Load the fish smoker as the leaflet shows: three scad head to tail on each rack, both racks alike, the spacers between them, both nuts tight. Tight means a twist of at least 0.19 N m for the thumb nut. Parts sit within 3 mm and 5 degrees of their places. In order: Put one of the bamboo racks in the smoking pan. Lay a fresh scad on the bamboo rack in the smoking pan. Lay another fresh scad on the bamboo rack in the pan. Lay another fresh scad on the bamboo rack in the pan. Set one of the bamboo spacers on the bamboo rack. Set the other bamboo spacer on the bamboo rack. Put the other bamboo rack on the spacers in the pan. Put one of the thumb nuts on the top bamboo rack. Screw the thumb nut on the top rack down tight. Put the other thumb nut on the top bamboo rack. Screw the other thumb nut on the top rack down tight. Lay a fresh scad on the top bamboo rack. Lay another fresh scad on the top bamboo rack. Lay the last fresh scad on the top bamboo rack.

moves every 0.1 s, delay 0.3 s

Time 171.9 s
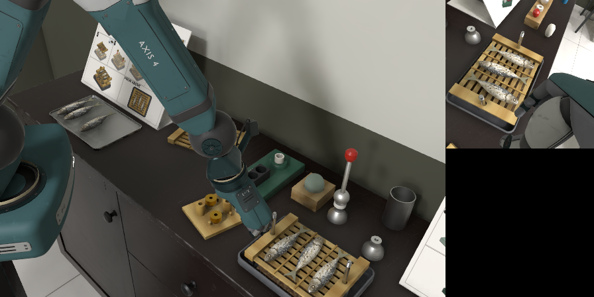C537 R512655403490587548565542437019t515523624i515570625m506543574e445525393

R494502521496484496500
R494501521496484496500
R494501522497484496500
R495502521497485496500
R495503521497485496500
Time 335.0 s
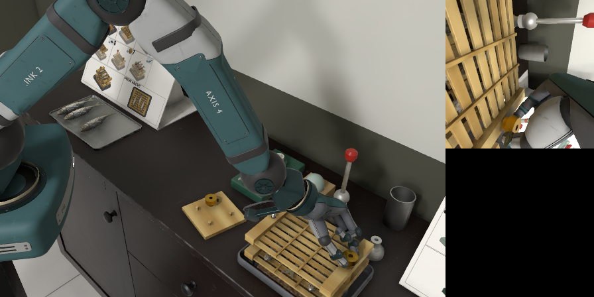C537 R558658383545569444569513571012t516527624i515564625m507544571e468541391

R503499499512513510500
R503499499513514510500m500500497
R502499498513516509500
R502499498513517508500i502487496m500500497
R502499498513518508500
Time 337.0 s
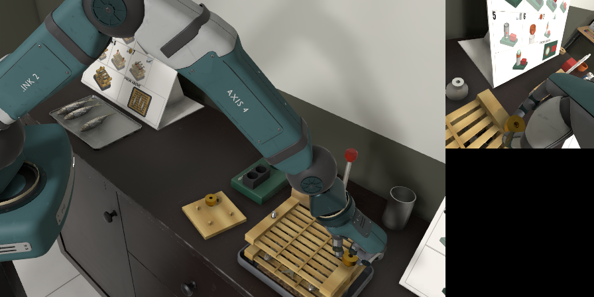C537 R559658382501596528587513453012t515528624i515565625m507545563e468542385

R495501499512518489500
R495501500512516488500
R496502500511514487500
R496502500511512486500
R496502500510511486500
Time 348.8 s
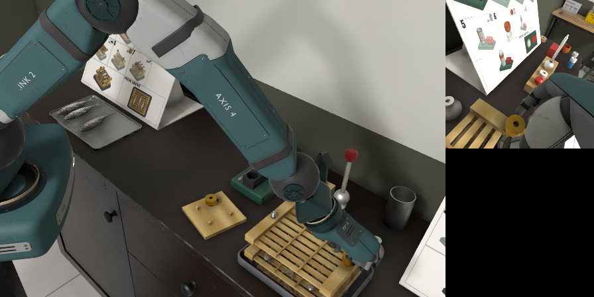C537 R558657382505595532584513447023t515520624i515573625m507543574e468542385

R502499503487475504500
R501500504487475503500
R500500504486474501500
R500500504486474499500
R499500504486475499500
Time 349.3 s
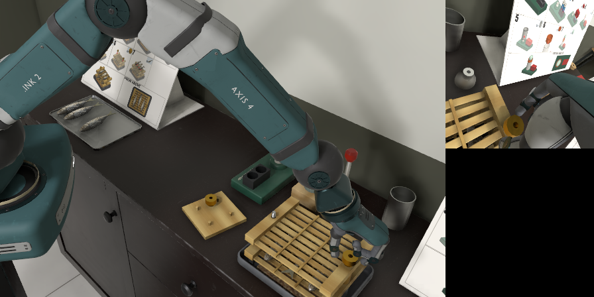C537 R559657382487599504598513487023t515520624i515573625m507543574e470544386

R498500503486476498500
R498500503486477496500
R498500503486478494500
R497501503486479494500
R497502503486481493500
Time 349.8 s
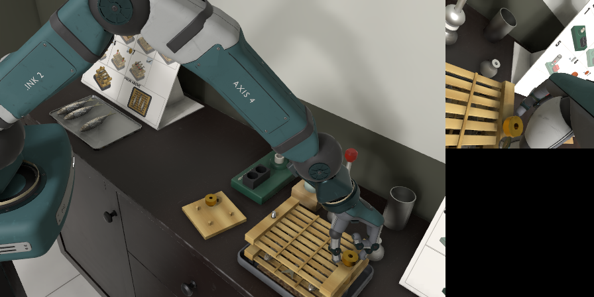C537 R558657382496596472594513531023t515520624i515573625m507543574e469543389

R497502502486482491500
R497501502487484490500
R496502501487486490500
R496503501487487489500
R497502501489490490500
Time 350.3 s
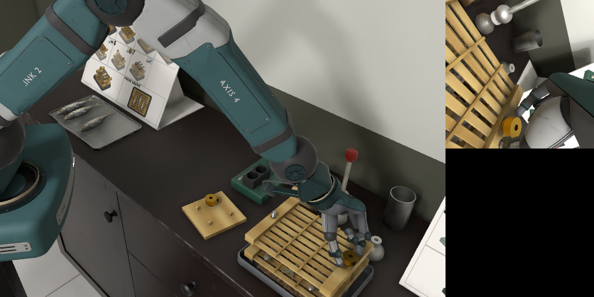C537 R558658383524584451579513561023t515520624i515573625m507543574e467541390

R498501500494494494500
hold
hold
R500501499500500500500
hold
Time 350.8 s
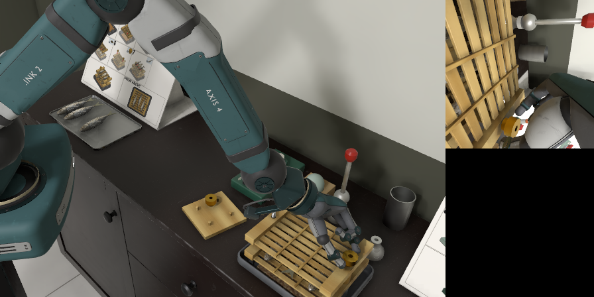C537 R557658383546569444568513572023t515520624i515573625m507543574e467541391

R500501500
hold
hold
hold
Rt500505500i500496500
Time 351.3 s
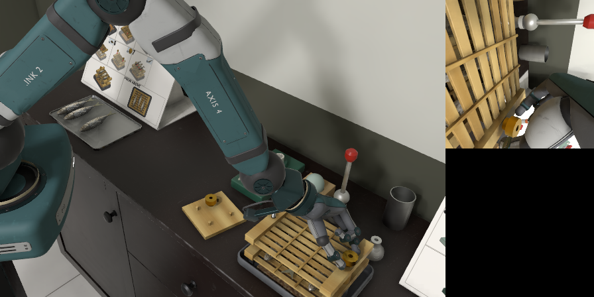C537 R557658383546569444568513572023t515520624i515573625m507543574e468541391

hold
Rt500505500i500496500
Rt500504500i500496500
Rt500504500i500496500
Rt500501500i500496500
Rt500503499i500498499
Rt500507498i500494498m500500498
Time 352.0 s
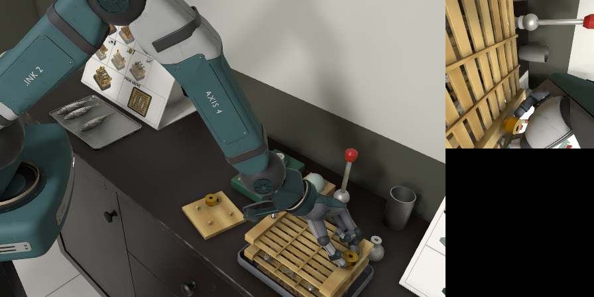C537 R557658383546569444569513572015t515526624i516568625m507543574e468541391

Ri500495498m500500497
Rt500507499i500495499m500500497
R501499500502501501500i501495499m500500497
R501499500504504504500t500507498i501494499m500500497
R502498499507506507500t500508498m500500497
R502498499508508508500t501509498i501493499m500500497
R502498499509509507500m500500497
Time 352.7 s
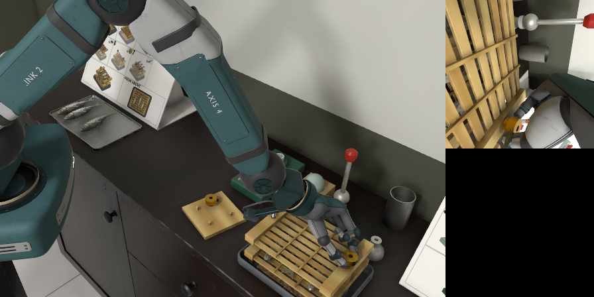C537 R557658383544571444569513571013t515527624i515565625m507544570e468541391

R503498499509510507500m500500497
R503498499509510507500t500509498m500500497
R502498499509511507500
R502499499509511506500t500510498i501492498m500501498
R502499499509511505500t501511497i501490497
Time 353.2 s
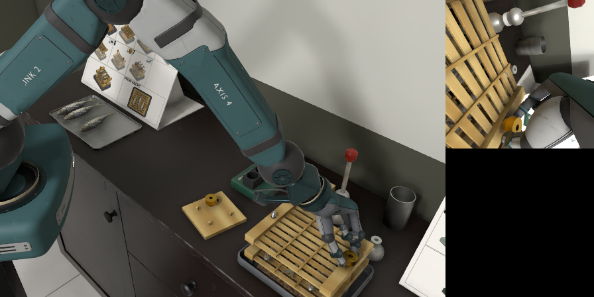C537 R558658383524584451579513561012t516527624i516565625m507544565e467541390

R502499499508511505500t500507499i500495499m500501499
R502499499507510504500t501507499
R501499499505507502500t501509498i501494498
R500500499502503501500t502508498i501496499
Rm500500501
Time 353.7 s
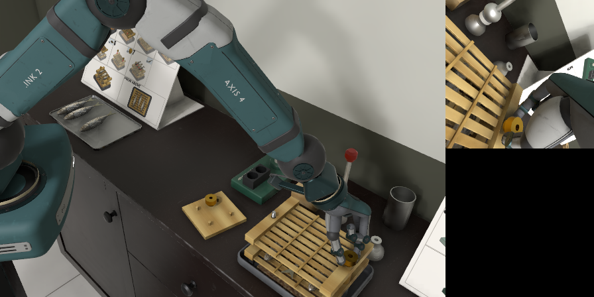C537 R558658383505593462588513545013t515527624i515565625m507545563e469542389

hold
Ri500495499
R500500500502503501500
R501499499504507502500
R502499498506509502500
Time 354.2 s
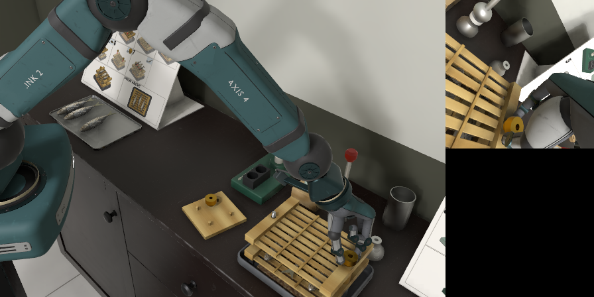C537 R558658383502594465590513541013t515527624i516565625m507545564e469543389

R502499498507511502500
R502499498507512502500
R502500498508513502500
R501499498508514502500
R501499498508514501500t500509498i501493498
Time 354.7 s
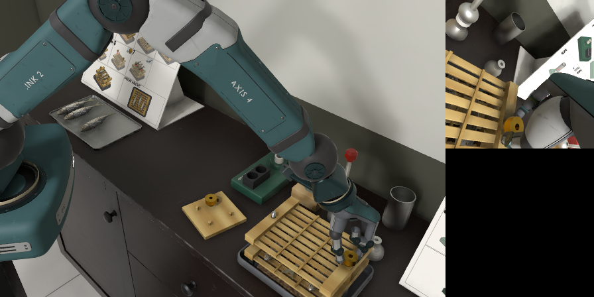C537 R558658383494597474595513528013t515527624i515565625m507545564e470544388

R501500498507514501500t500507499i501495499
R500499498507513500500
R500499498506512500500
R500499498506511500500t502507498
R500500498504508500500
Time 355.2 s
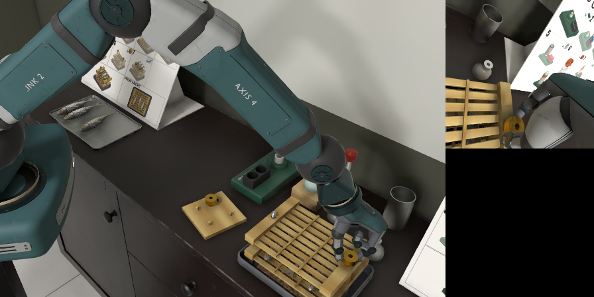C537 R559658382487599492599513504013t515527624i515565625m507545564e470544387

R500500499502504500500
hold
hold
R500499499502504500500
R500499499505509499500
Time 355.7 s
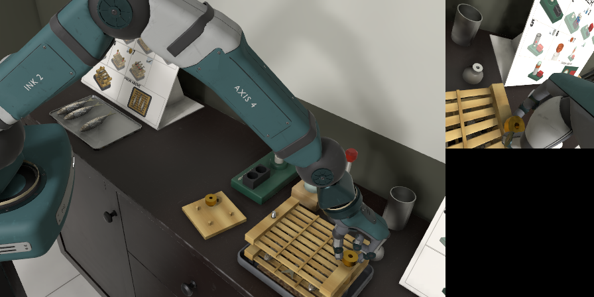C537 R559658382487599501599513491013t515527624i516566625m507545564e470544386

R499500498506512499500
R499500498506512499500
R499500498507513498500
R498500498507514498500
R498500498507514497500
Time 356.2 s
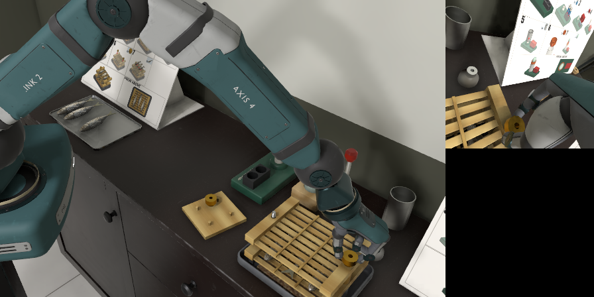C537 R559658382489599510597513478013t515527624i516566625m507545564e470544386

R498500498507513497500
R498500498507513497500
R498500498507513497500
R498500499506511496500i501493498
R498500499505509496500t502508498i501491497m500500499
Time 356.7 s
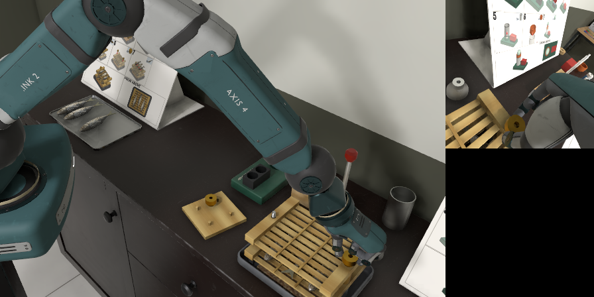C537 R558658382498597525589513456013t515528624i516566625m507545564e468543385

R499500499503506498500t502506499i501493498
R499500500501502500500t502508499i501491498
Rt502509498i501490498
Rt501506499i500493499
R500500500500501500500t501506499i500491498
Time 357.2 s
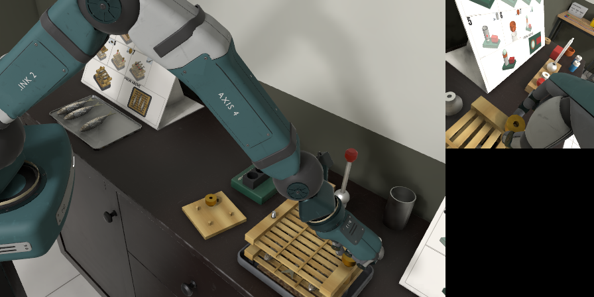C537 R558658382508594534582513444013t516528624i516566625m507545563e468542385

R499500500503504498500t501508498i501490497
R498500499505508496500t502510497i502488496
R498500499506510495500t501508498i501490498
R498500499507511494500t501510497i501489497
R497500499508511493500t501512497i501487497
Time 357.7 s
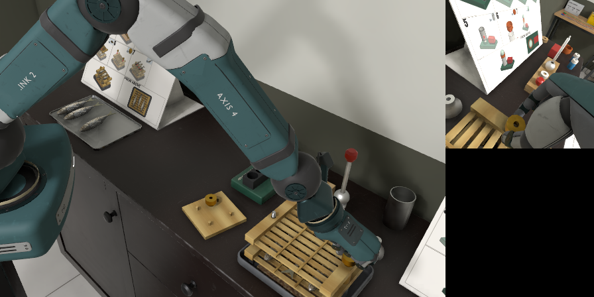C537 R558658382513592537578513439012t516529624i515566625m507545563e467541385

R497501499508511492500t502513497i502485496
R497501499508511491500t502514496i502485495
R496501500509511491500
R497501500509510490500t502513496
R497502500508509489500
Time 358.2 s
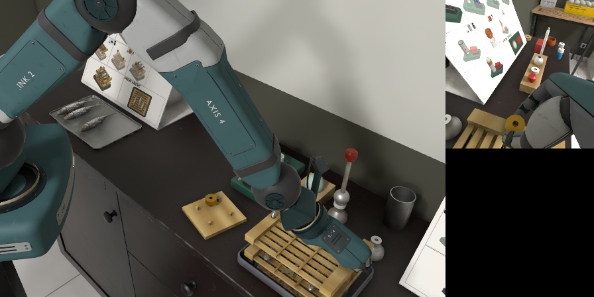C537 R558658381534583545566513426012t515529624i515566625m507545563e467541384

R496502500508508489500
R497501500508507490500
R497501500507506490500
R497501500506505491500
R498501500504503495500
